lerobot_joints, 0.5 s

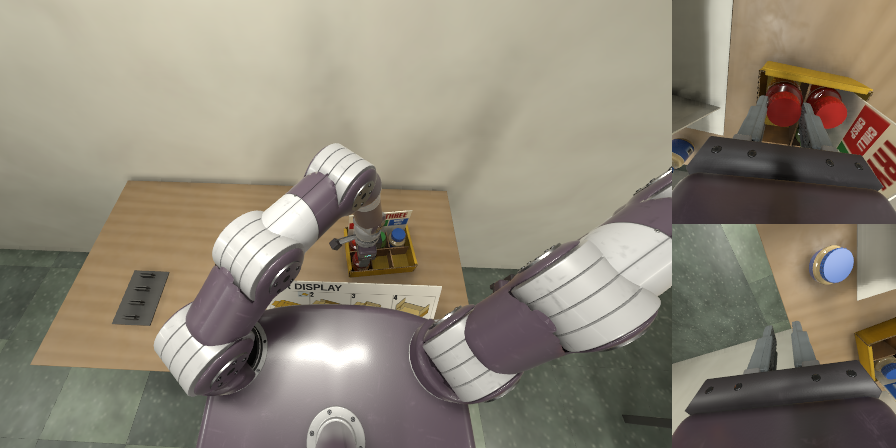R joints 57 29 32 119 -11 0 -37, 207 -413 160, 0 0 -100, 16 99 0, 24. L joints -40 54 21 87 -1 17 -42, 372 -72 95, 1 0 -100, 99 13 1, 45. Torso joints 846. Base. Camera 9 -1 906, 51 2 -86, 3 -100 0
{"right_j1.pos": 56.7, "right_j2.pos": 28.7, "right_j3.pos": 32.2, "right_j4.pos": 119.3, "right_j5.pos": -10.8, "right_j6.pos": -0.3, "right_j7.pos": -36.8, "right_grip.pos": 26, "left_j1.pos": -39.9, "left_j2.pos": 54.3, "left_j3.pos": 21.3, "left_j4.pos": 87.4, "left_j5.pos": -0.8, "left_j6.pos": 16.5, "left_j7.pos": -41.8, "left_grip.pos": 48, "t1.pos": 846.2, "forward.pos": 0.0, "left.pos": 0.0, "turn_left.pos": 0.0}

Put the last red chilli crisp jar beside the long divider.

{"right_j1.pos": 56.7, "right_j2.pos": 28.7, "right_j3.pos": 32.2, "right_j4.pos": 119.3, "right_j5.pos": -10.8, "right_j6.pos": -0.3, "right_j7.pos": -36.8, "right_grip.pos": 26, "left_j1.pos": -39.8, "left_j2.pos": 55.2, "left_j3.pos": 21.4, "left_j4.pos": 86.7, "left_j5.pos": -0.8, "left_j6.pos": 16.2, "left_j7.pos": -42.0, "left_grip.pos": 42, "t1.pos": 846.3, "forward.pos": 0.0, "left.pos": 0.0, "turn_left.pos": 0.0}
